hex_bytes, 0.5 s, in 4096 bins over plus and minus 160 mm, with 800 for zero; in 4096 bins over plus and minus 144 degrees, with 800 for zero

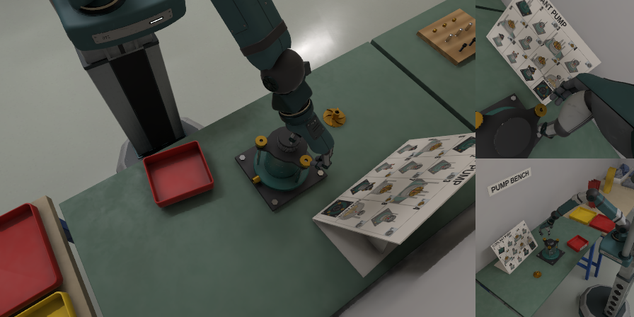R 160 622 332, -7 99 10, 75 12 -65, 50, tips 15 13 125, 24 79 126, 6 77 125. Base. Camera 837, 0 89 45, 100 0 0

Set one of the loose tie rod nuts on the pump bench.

8208809DC7968A38B1D6D80489D7DF7F97867E68007A37EF800800800
